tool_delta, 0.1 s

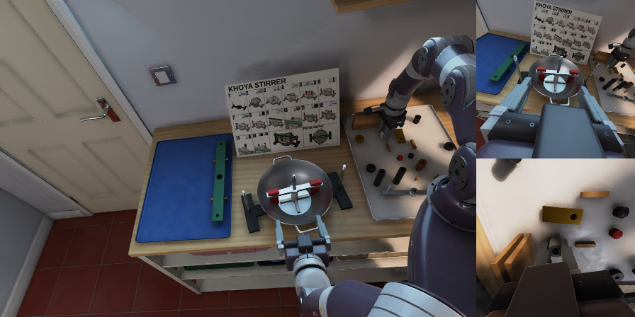R 420 908 714, 0 100 0, 18 0 -98, 23. L 35 709 283, -5 40 91, 100 0 5, 94. Base. Camera 937, -14 80 58, 98 18 0

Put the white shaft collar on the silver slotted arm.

R500500490500500500477 L500500500 B500500500
